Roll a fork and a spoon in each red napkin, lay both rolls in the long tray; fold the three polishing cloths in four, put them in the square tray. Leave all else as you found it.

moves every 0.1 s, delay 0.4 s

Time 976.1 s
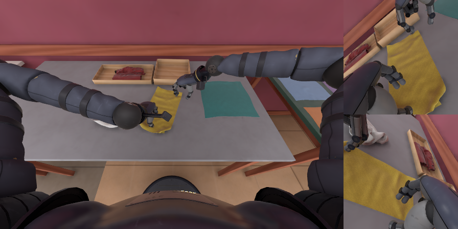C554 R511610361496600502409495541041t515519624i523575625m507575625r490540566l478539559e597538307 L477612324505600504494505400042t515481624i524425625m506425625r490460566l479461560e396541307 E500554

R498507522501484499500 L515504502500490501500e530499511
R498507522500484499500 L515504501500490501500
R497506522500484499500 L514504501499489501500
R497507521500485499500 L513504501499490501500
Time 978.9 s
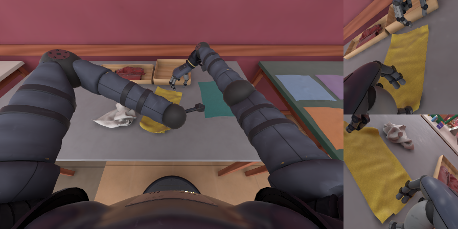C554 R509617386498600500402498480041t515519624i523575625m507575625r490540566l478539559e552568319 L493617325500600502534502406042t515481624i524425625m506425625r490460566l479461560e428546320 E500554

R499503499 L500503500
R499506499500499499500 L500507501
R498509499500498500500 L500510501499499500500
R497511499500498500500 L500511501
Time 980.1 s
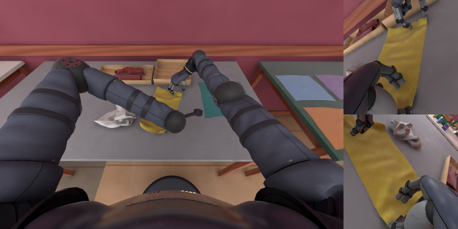C554 R506627384498600500403498475041t515519624i523575625m507575625r490540566l478539559e544569318 L493626326500600502536502407042t515481624i524425625m506425625r490460566l479461560e429551320 E500554

hold
Ri501500500
Rt500503500i501498500m500498500 Lt500498500i500502500m500501500
Rt500505500i500495500m500496500 L500501501t500495500i500504500m500504500
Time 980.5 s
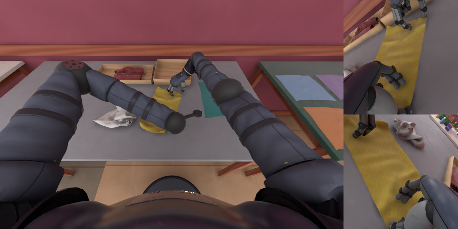C554 R506628384499600500404499473041t515519624i523575625m507575625r490540566l478539559e542566319 L493628327500600502537502407041t515481624i524425625m506425625r490460566l479461560e430553321 E500554

Rm500496500 L499501503i500504500
Rt500504500i500495500m500496500 Lt500496500i500504500m500504500
Rt500504500i500495500m500496500 Lt500496500i500504500m500504500
Rt500504500i500495500m500496500 Li500504500
Rt500504500i500495500m500496500 Lt500497500i500504500m500504500
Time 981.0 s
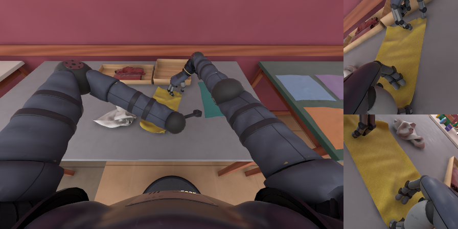C554 R506628384499600500404499473035t515522624i524572625m507572625r490540566l478539559e541566319 L493628327500600502537502407036t515479624i524427625m506428625r490460566l479461560e430553321 E500554

Rt500504500i500495500m500496500 Lt500496500i500504500
R501501501500500500500t500504500i500495500m500496500e505506498 L499500500i500504500m500504501
R500498502500501501500t500504500i500494500m500496500e512515497 L499497500500499501500t500496500i500505500
R500494501500502502500t500504500i500494500m500496500e517520496 L499493500500499503500t500496500i500505500m500504500
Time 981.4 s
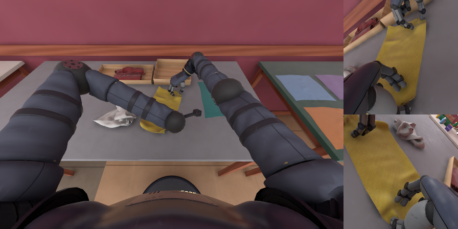C554 R506628384499600500404499473026t515526624i524567625m507567625r490540566l478539559e541566319 L493628327500600502537502407028t515475624i524432625m506432625r490460566l479461560e429552321 E500554

R499490500501503503500t500504500i500494500m500496500e517520496 L499489500501500503500t500496500i500505500m500506500
R498487499501504503500t500504500i500494500m500496500e515515498 L498488500501500503500t500496500i500505500
R497487499500504503500t500504500i500494499m500495500 L497488500501500503500t500496500i500505500m500505500
R497488500501503504500t500504500i500493499m500495500 L498487501501500503500t500496500i500505500m500506500
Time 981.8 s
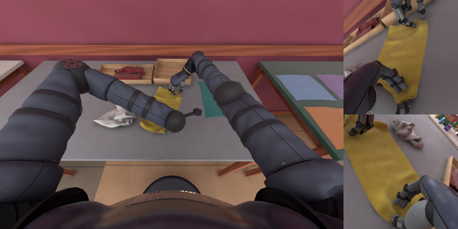C554 R506626384498600500403498474016t515530624i524561626m507562625r490540566l478539559e544568318 L493626327498600502537503407019t515471624i524437625m506436626r490460566l479461560e430551320 E500554

R498488501501503504500t500505500i500494499m500495500 L498487501501500504500t500496500i500505500m500506500
R499489501500503503500t500505500m500495500 L498489500t500496500i500506500m500506500
R499491500500502502500t500505500i499500500 L498492500500500502500t500496500i500506500m500506500
R499495499501501502500t500501500m500499500 L499495501500500502500t500496500i500503499m500502499
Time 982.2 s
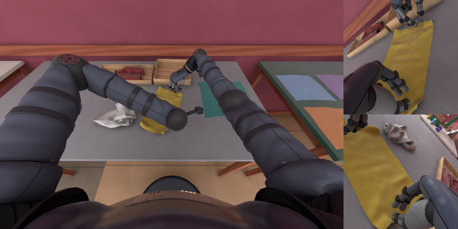C554 R504622384493600501402494479005t515535624i524553625m507557625r490540566l478539559e550576317 L492622328494600504537506407008t515466624i524443626m506442626r490460566l479461560e431549321 E500554

R499498500t501506498i499498499m499498499r500500499l501500499 Lt499496500
Rt501510496i499495498m499495497r500500497l501500497 L500500500t500497499i499501499m500501499
Rt501510496 Lt501493498i499501500m500503499r500500498l500500498
Rt501509497r500500497l501500497 Lt501491497i499502499m500504498r500500497l501500497
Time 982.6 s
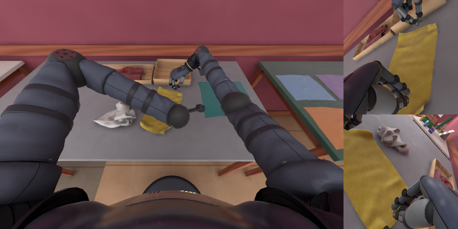C554 R504617384489599503402490483000t515540625i524550625m507551625r490540566l478539559e553578316 L491617328490599505537508407000t516461624i524449626m506450626r490460566l479461560e431546321 E500554

Rm500496499r500500497l500500498 Lt501490497m500504498r500500497
Rr500500497l500500498 Lt501491497i499504498r500500497l501499497
R500500499r500500497l500500498 L500500499m499504498r500500497
R500500496r500500497l500501498 L500500496r500500497l500500498 B503500500
